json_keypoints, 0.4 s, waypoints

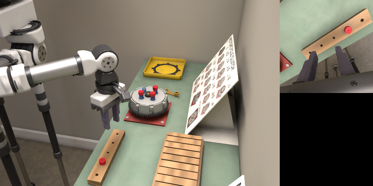R 615 -164 145, 0 0 -100, -35 -94 0, 36. Base. Camera 895 -813 685, -23 82 -53, 97 25 -3
{"arm": {"points": [614.7, -163.5, 265.0, 625.1, -137.6, 144.9, 605.1, -190.3, 145.0]}, "base": [0.0, 0.0, 0.000]}

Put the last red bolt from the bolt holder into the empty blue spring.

{"arm": {"points": [596.4, -229.3, 218.8, 593.8, -201.1, 98.8, 598.9, -257.3, 98.7]}}
